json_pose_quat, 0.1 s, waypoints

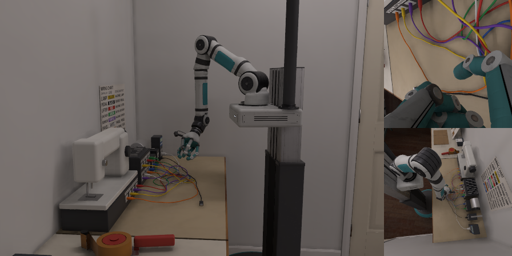R 408 -69 138, 41 59 -70, -80 -14 -59, 35, tips 0 26 110, 23 -7 139, -15 -18 77, -16 22 140, -27 -9 146. Base. Camera 384 1657 561, -1 -99 -15, -100 1 0
{"arm": {"position": [0.408, -0.069, 0.138], "rotation": [0.389, -0.755, 0.528, 0.000], "gripper": 0.035, "thumb": [0.000, 0.026, 0.110], "index": [0.023, -0.007, 0.139], "middle": [-0.015, -0.018, 0.077], "ring": [-0.016, 0.022, 0.140], "little": [-0.027, -0.009, 0.146]}, "base": [0.000, 0.000, 0.000]}

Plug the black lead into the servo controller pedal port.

{"arm": {"position": [0.384, 0.008, 0.134], "rotation": [0.376, -0.807, 0.453, 0.041], "gripper": 0.038, "thumb": [0.000, 0.027, 0.108], "index": [0.025, -0.008, 0.140], "middle": [-0.015, -0.018, 0.079], "ring": [-0.016, 0.023, 0.141], "little": [-0.027, -0.008, 0.147]}}
